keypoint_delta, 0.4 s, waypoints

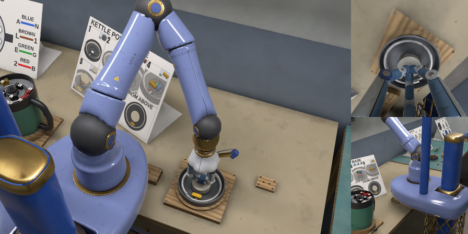R 92 1051 689, 0 100 0, -37 0 -93, 0, tips 0 -8 147, 6 4 147, -6 3 147. Base. Camera 1117, 1 74 67, 100 -1 0

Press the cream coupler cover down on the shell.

R501501500t500504498i494497497m506496497 B500500500
